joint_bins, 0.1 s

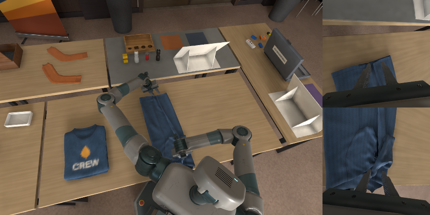R joints 81 -14 -105 120 -105 97 -91, 307 109 72, 17 -17 -97, 70 -68 24, 40. L joints 63 71 -77 82 -85 54 -130, 642 547 57, 35 -24 -91, 62 -66 42, 39. Torso joints 710. Base. Camera -78 146 1253, 46 21 -86, 53 -85 7

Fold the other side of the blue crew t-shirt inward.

130 133 134 131 132 126 123 87 131 130 129 132 127 132 131 89 128 128 128 128
